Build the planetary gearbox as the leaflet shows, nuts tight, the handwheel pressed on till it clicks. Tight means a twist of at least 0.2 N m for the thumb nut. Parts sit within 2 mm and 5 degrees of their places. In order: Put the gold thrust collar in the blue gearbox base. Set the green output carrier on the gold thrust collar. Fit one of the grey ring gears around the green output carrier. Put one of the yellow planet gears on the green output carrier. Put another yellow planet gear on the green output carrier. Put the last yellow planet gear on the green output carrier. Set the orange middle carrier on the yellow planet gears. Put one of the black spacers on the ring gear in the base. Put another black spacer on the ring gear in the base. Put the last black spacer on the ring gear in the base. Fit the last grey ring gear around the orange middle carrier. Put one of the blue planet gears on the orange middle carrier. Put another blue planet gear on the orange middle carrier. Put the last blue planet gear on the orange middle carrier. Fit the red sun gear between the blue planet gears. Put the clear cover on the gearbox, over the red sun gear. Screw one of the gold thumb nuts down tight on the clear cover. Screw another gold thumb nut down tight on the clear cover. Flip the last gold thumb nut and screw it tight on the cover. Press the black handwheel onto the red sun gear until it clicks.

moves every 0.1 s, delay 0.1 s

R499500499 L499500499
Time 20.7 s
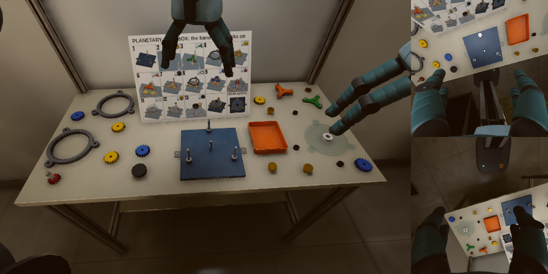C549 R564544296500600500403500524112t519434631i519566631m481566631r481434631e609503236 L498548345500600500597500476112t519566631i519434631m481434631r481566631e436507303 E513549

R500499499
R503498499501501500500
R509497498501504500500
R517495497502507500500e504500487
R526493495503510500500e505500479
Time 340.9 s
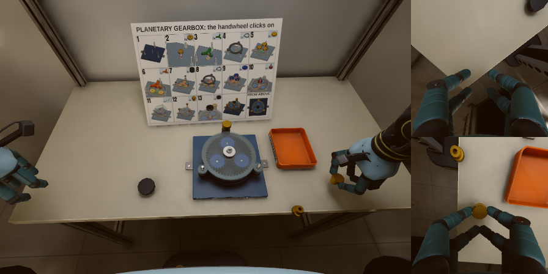C555 R585609299500600501480499598020t518482630i519519631m481506627r481494627e629544235 L408596290500600500577500436028t519522631i519477631m481478631r481521631e375555222 E499556

R430474515500470500500e489505573
R428477515500470500500e481501578 Le500497500
R428482515500470501500e472498579
R429486515500471501500
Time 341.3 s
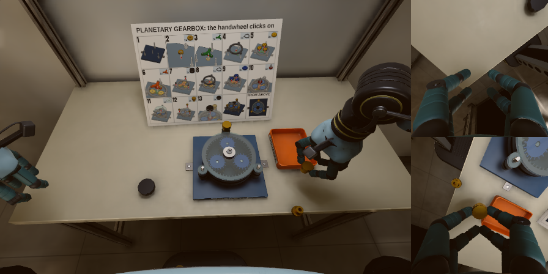C556 R563601304500600500449500586020t518482630i519519631m481506627r481494627e626547257 L408597290500600500577500436028t519522631i519477631m481478631r481521631e375554222 E499556

R435492513500476501500
R445498511501484501500
R461505507501491501500
R479510504
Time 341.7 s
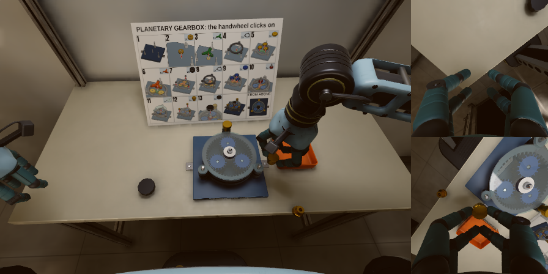C556 R543598309500600500429500571020t518482630i519519631m481506627r481494627e615546279 L408596290500600500577500436028t519522631i519477631m481478631r481521631e376554221 E499556

R492511501
hold
hold
hold
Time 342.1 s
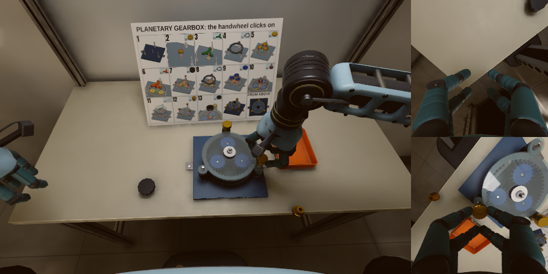C556 R539601310500600501427499569020t518482630i519519631m481506627r481494627e611547284 L408596289500600500577500436028t519522631i519477631m481478631r481521631e375554221 E499556

hold
R501500499
R501502498
R502503497
R501505497
R501506498
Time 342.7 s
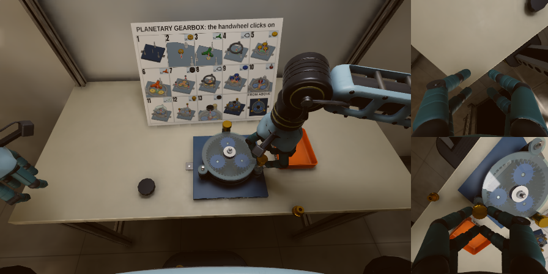C556 R539602309499600501428499569020t518482630i519519631m481506627r481494627e611547283 L408596290500600500577500436028t519522631i519477631m481478631r481521631e375554221 E499556

R501507499
R501507499
R501507499
R501507499
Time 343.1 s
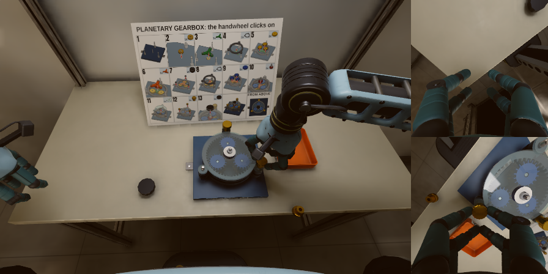C556 R539604309499600501428499569020t518482630i519519631m481506627r481494627e612548283 L408596290500600500577500436028t519522631i519477631m481478631r481521631e375554221 E499556

R500506499
R500504499t500511496i500479492r500506497
hold
R501499499
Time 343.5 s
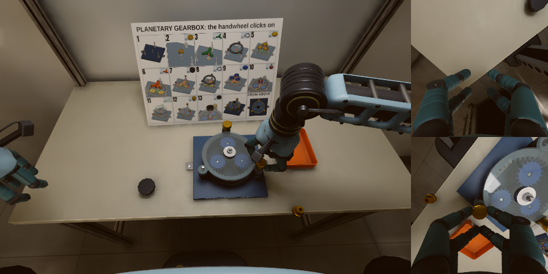C556 R539606309499600501428499569020t518482630i519519631m481506627r481494627e612549283 L408596290500600500577500436028t519522631i519477631m481478631r481521631e375554221 E499556

hold
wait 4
R502500498499511499500t500514495i500475489m500490495r500510495
R503500496499524499500t500522490i500465480m500480487r500520487
R504500493499544499500t500524489i500463478m500478485r500523485
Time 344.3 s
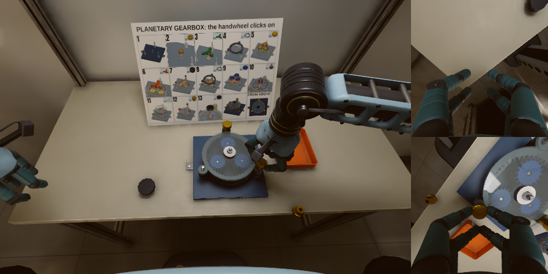C556 R539606309500600500431499573020t518482630i519519631m481506627r481494627e612549283 L408596290500600500577500436028t519522631i519477631m481478631r481521631e376554221 E499556

R504500491500560500500t500525488i500462477m500477484r500523484
R503500489500571500500m500478486r500523485
R501500488500575500500
R499500488500576500500e501500499
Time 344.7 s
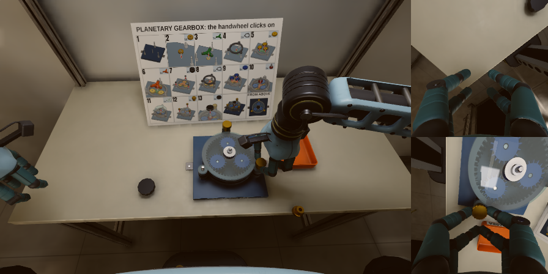C556 R540606306500600500489500599019t518483630i519518631m481505626r481495627e612550282 L408596290500600500577500436028t519522631i519477631m481478631r481521631e375554221 E499556

R496500488500576500500e498499502
R494500490500577500500
R492500491500577501500
R491500493500577501500
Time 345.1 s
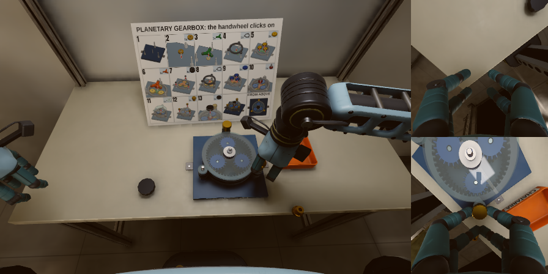C556 R539606303501600500568499573019t518483630i519518631m481505626r481495627e612550282 L408596290500600500577500436028t519522631i519477631m481478631r481521631e375554221 E499556

R490500495500577501500
R489500498500577500500
R489500500500577500500e490503510
R490500503500576500500e489502510
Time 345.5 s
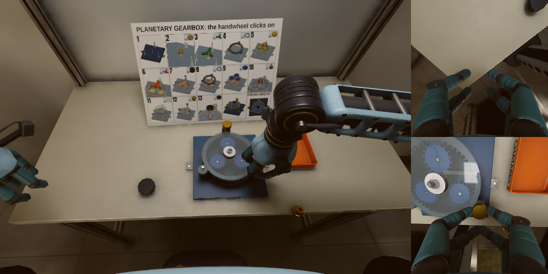C556 R536606302501600500600499496019t518483630i519518631m481505626r481495627e610552284 L408596290500600500577500436028t519522631i519477631m481478631r481521631e375554222 E499556

R491500505500576501500e491501508
R492500507500577501500t501524489i500463478r500522486e492502507
R494500508500577500500e494503506
R496500510500577500500e494504505
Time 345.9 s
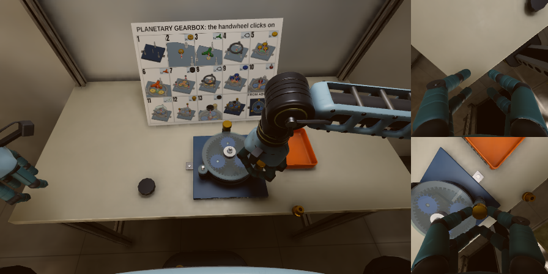C556 R533606304500600500563499422019t518483630i519518631m481505626r481495627e607552287 L408596290500600500577500436028t519522631i519477631m481478631r481521631e376554222 E499556

R498500510500577500500e497503503
R501500510501577500500e499502501
R504500510501576500500
R506500509501576500500
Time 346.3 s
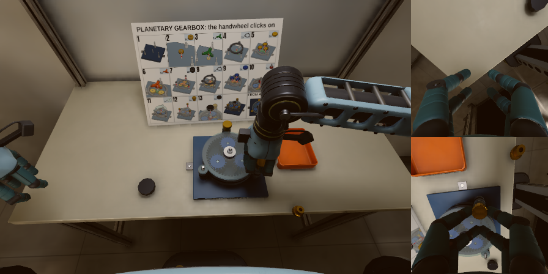C556 R532606307500600499482500402019t519483630i519518631m481505626r481495627e606553288 L408596290500600500577500436028t519522631i519477631m481478631r481521631e376554221 E499556

R508500508500576500500
R510500506500577500500
R511500504500575500500
R510500502500567500500e506501494
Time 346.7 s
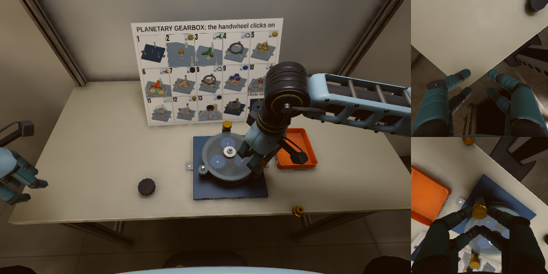C556 R534606310500600499409500459019t519483630i519518631m481505626r481495627e607555287 L408596289500600500577500436028t519522631i519477631m481478631r481521631e376554221 E499556

R509500500500555500500e505499495
R506500499500536500500t500523490i500463479m500479487r500521486
hold
hold
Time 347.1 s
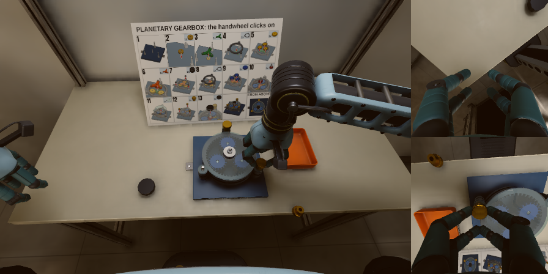C556 R536606310500600499400500505019t519483630i519518631m481505627r481495627e608555286 L408596289500600500577500436028t519522631i519477631m481478631r481521631e375554221 E499556

hold
hold
hold
R501500499500498500500t500512496i500480492m500489494r500511494
R500500499500495500500t500499500i500499500m500500499r500501500
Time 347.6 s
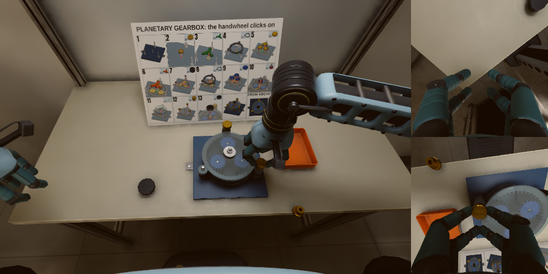C556 R536606310500600499400500508019t519483630i519518631m481506627r481495627e609554285 L408596289500600500577500436028t519522631i519477631m481478631r481521631e375554221 E499556

R499500499500488500500t500498500i500502500m500502500r500498500
R498500499501480500500t500496500i500504500m500504500r500496500
R496500498501466500500t500495500i500505500m500509502r500489502
R494500498501452500500t500494500i500505500m500511503r500487503
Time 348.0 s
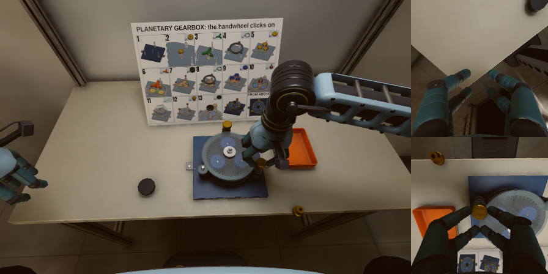C556 R536606310500600500400500493026t519479631i519522631m481509627r481492627e608554286 L408596290500600500577500436028t519522631i519477631m481478631r481521631e375554221 E499556

R492499496500439500500t500498500i500502500m500512503r500487503
R491499494500430500500r500491502
R492499492500425500500i500499500m500506502e496496505
R494500490500423500500r500497501e496496504
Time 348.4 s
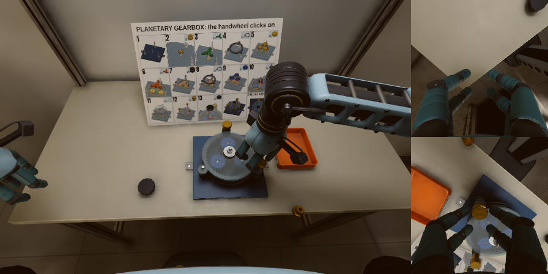C556 R533606309500600500426500433032t519476631i519525631m481520630r481479630e607555287 L408596290500600500577500436028t519522631i519477631m481478631r481521631e375554221 E499556

R496500489500423500500r500498501e497495503
R498500488500423500500e499497501
R500499488500423500500m500501500e502498499
R503499488500423500500e504497497
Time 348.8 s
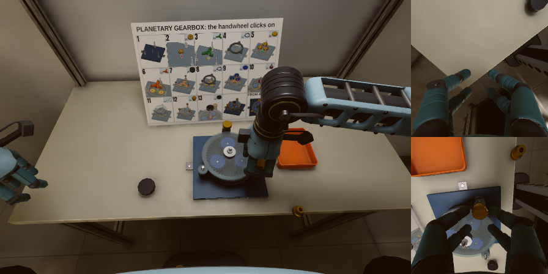C556 R532606306501600500514500401031t519476631i519524631m481523631r481477631e606553288 L408596290500600500577500436028t519522631i519477631m481478631r481521631e376554221 E499556

R505500488500423500500e507497495
R508500489500423500500e509496493
R509500491500423500500e510497492
R511500493500423500500e510496491
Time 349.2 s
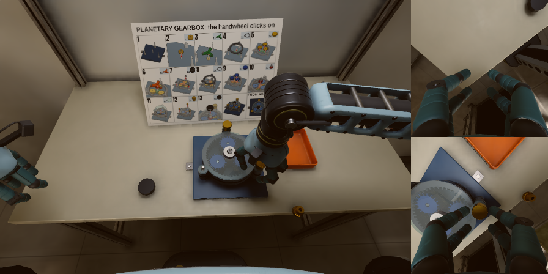C556 R533606302501600500584499446031t519476631i519524631m481524631r481477631e608552286 L408596290500600500577500436028t519522631i519477631m481478631r481521631e376554221 E499556

R512500496500423500500
R513500498500423500500
R512499501500423500500
R512499503500423500500
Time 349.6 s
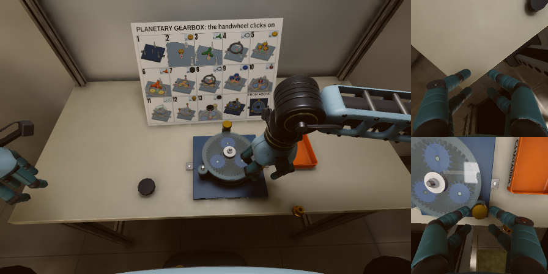C556 R537606302500600500598500519031t519476631i519524631m481524631r481477631e610551284 L408596290500600500577500436028t519522631i519477631m481478631r481521631e375554221 E499556

R510499506500423500500
R509500508500423500500e503494496
R507500509500423500500e501496498
R505500510500423500500e500495500
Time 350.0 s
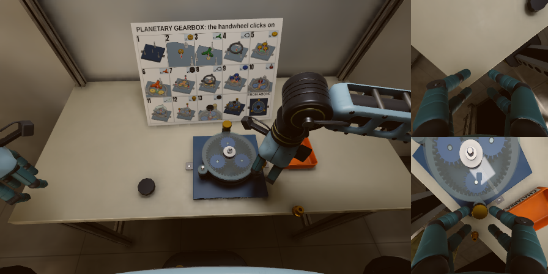C556 R540606304500600500550500587031t519476631i519524631m481524631r481477631e613551282 L408596290500600500577500436028t519522631i519477631m481478631r481521631e375554221 E499556

R503499511500423500500
R500499511500423500500
R497500511500423500500
R495500510500424500500
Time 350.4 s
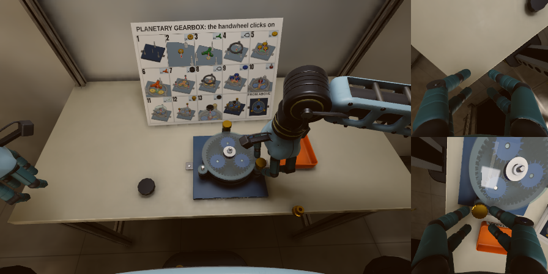C556 R540606308500600500457500590031t519476631i519524631m481524631r481477631e612549282 L408596290500600500577500436028t519522631i519477631m481478631r481521631e375554221 E499556

R494500508500433500500
R494500505500445500500
R496500502501464500500
hold
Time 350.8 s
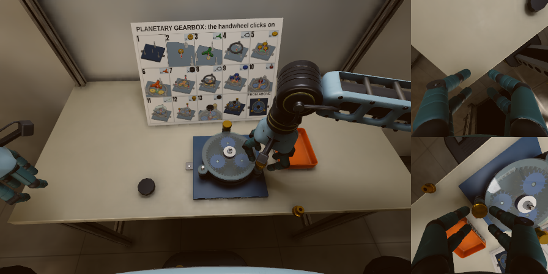C556 R538606310500600499412501548031t519476631i519524631m481524631r481477631e610550284 L408596290500600500577500436028t519522631i519477631m481478631r481521631e375554221 E499556

hold
hold
R500499499500500500500
hold
R501499499500502500500t500510501i500495500m500495500r500506500
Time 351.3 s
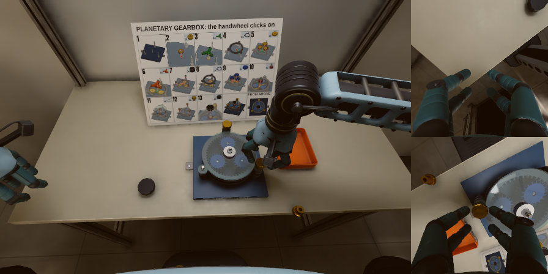C556 R538606310500600500408500539031t519476631i519524631m481524631r481477631e610550285 L408596290500600500577500436028t519522631i519477631m481478631r481521631e375554221 E499556

R501500499500504500500
R502500498500510500500t500504500i500495500m500495500
R503500497500516500500t500499499i500498500m500495500r500506500
R504500496500528500500i500499500m500495500e503496497
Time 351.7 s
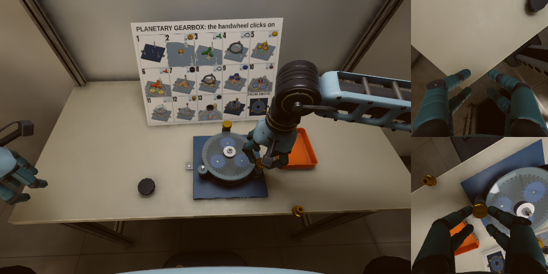C556 R538606310500600500409500542023t519482632i519521631m481520631r481482631e610550285 L408596290500600500577500436028t519522631i519477631m481478631r481521631e375554222 E499556

R505500495500542500500t500508498i500492498m500493498r500507498
R507500492500556500500t500518493i500476490m500479490r500521490
R507499490500566500500t500528487i500463479m500468480r500532479
R505499488500572500500t500528485i500461476m500470479r500531478
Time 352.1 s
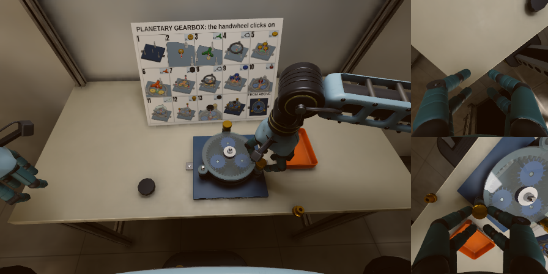C556 R540606309501600500433501575021t519482631i519520631m481511629r481490629e611549283 L408596290500600500577500436028t519522631i519477631m481478631r481521631e376554221 E499556

R502499488500575500500t500525488i500462478m500478486r500523485
R500499487500577500500t500524489i500464480m500480488r500520487
R498499487500577500500t500523490i500465481m500481489r500519488
R495499488500577500500t500522490i500466482m500482489e498501502
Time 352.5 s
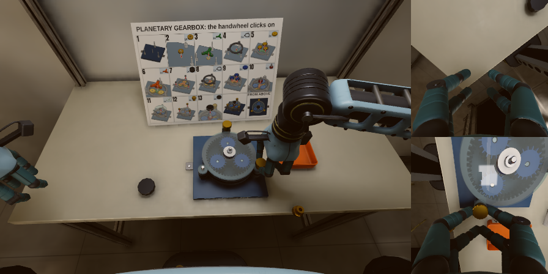C556 R540606305501600500509500600019t519484630i519519631m481506626r481496627e613550281 L408596290500600500577500436028t519522631i519477631m481478631r481521631e375554221 E499556

R493499489500577500500i500467482r500518489e497500504
R491499491500577500500t500521491i500468484m500483491r500517490e496500506
R490499493500577500500t500520491i500469484m500484491r500516490e493501508
R489499496500577500500
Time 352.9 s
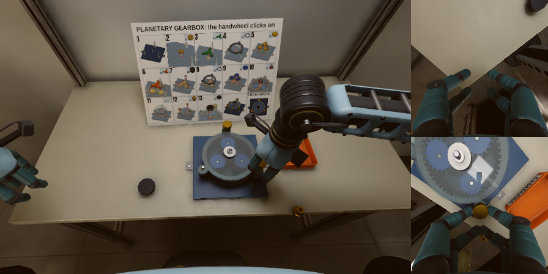C556 R538606302501600500581500558019t519484631i519519631m481506627r481496627e612551282 L408596290500600500577500436028t519522631i519477631m481478631r481521631e376554221 E499556

R489499498501577500500t500520492i500469485m500485491r500515491
R489499500501577500500i500470485m500485492
R489499503501577500500
R490499505500577500500
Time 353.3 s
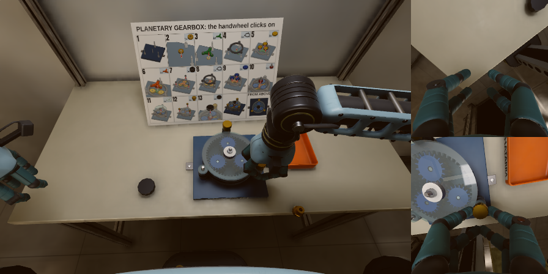C556 R535606301501600500597499476020t518484631i519519631m481506627r481495627e609552285 L408596289500600500577500436028t519522631i519477631m481478631r481521631e376554221 E499556

R492500507500578500500t500519492i500471486m500486492r500514492
R494500508501577500500t500518493m500487493r500513493e494501506
R496499510501577500500i500472487
R499499510501577500500
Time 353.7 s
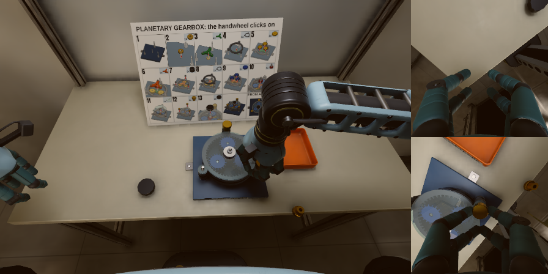C556 R532606304501600499545499411020t518483631i519519631m481506627r481495627e606553288 L408596289500600500577500436028t519522631i519477631m481478631r481521631e375554221 E499556

R501499511500577500500i500473487r500512493
R504500510500577500500t500518493m500488494
R506500509500577500500t500517493i500474488m500489494r500512494
R508499507501578500500r500511494
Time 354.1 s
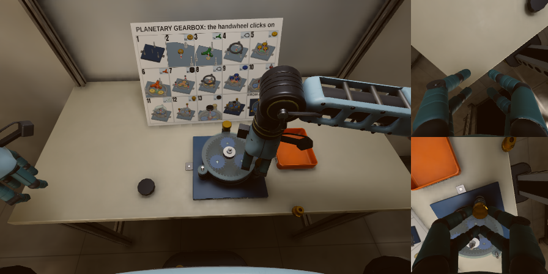C556 R532606308501600500462500407020t518483631i519519631m481506627r481495627e605554288 L408596289500600500577500436028t519522631i519477631m481478631r481521631e375554221 E499556

R510499506500578500500e507500494
R510499504500572500500e507499494
R510499502500562500500e507498494
R507499500500545500500
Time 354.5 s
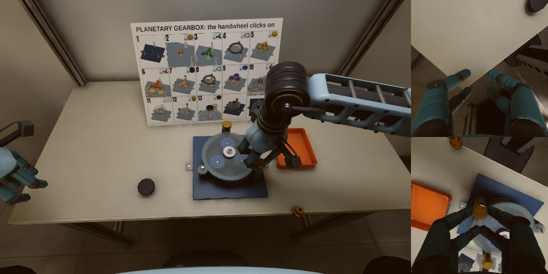C556 R534606310501600500405500468020t518483631i519519631m481506627r481495627e607555287 L408596289500600500577500436028t519522631i519477631m481478631r481521631e375554221 E499556

R504499500500527500500
hold
hold
hold
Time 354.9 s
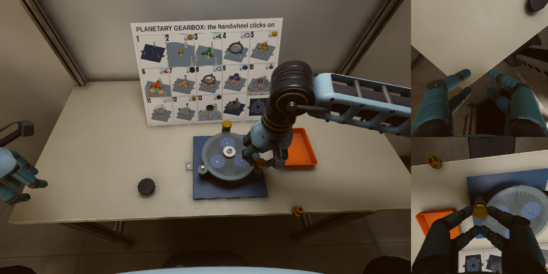C556 R536606311501600499400501507020t518483631i519519631m481506627r481495627e608555286 L408596290500600500577500436028t519522631i519477631m481478631r481521631e375554221 E499556

hold
R500499500501498500500t500513495i499480492m500492496r500508495
R499499500501494500500t500504499i500493498m500497499r500503499
R498499500500488500500t500499500i500501500m500501500r500499500
